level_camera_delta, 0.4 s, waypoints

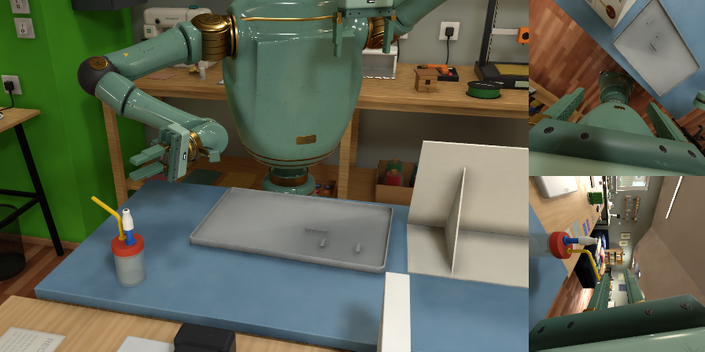R -255 402 898, -59 0 -81, 19 -97 -13, 25. L 219 227 1152, 0 100 0, -96 0 -27, 110. Base. Camera 1421, -1 43 90, 100 1 0

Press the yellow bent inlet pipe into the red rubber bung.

done
